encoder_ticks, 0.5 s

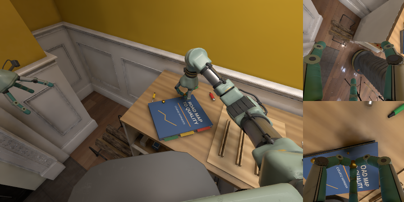R joints 56 30 -41 80 110 -143 -147, 570 -272 57, -1 0 -100, -59 -80 0, 13, tips 0 -15 132, 13 6 131, -13 7 132. L joints 85 56 -79 55 -106 107 -107, 577 449 165, 11 -41 -91, 29 -86 42, 142, tips 0 82 147, 71 -41 147, -71 -41 147. Torso joints 355. Base. Head -9 49. Camera 105 -10 586, 65 -10 -75, -15 -99 0
2684,2394,1585,2956,3300,420,370,13,0,-15,132,13,6,131,-13,7,132,3017,2686,1154,2668,837,3264,829,142,0,82,147,71,-41,147,-71,-41,147,355,0,0,2048,1951,2602

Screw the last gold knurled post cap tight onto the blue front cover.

2693,2363,1584,2933,3278,422,348,0,0,-12,130,8,3,128,-8,3,129,3017,2686,1154,2668,838,3264,829,142,0,82,147,71,-41,147,-71,-41,147,355,0,0,2048,1952,2602
